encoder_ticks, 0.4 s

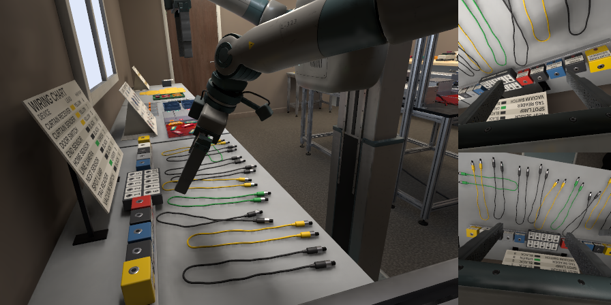R joints 122 27 -100 108 -62 86 -102, 517 -80 431, 0 0 -100, 0 100 0, 128. L joints 97 66 -111 124 72 -48 47, 576 276 202, 39 -33 -86, 34 92 -19, 128. Torso joints 800. Base. Camera 624 841 447, -22 -90 -36, -96 26 -6
3433,2352,907,3275,1343,3028,884,128,3155,2801,785,3461,2863,1503,2579,128,800,0,0,2048

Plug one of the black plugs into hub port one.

3432,2352,907,3276,1343,3028,884,128,3143,2753,777,3428,2945,1318,2675,128,800,0,0,2048
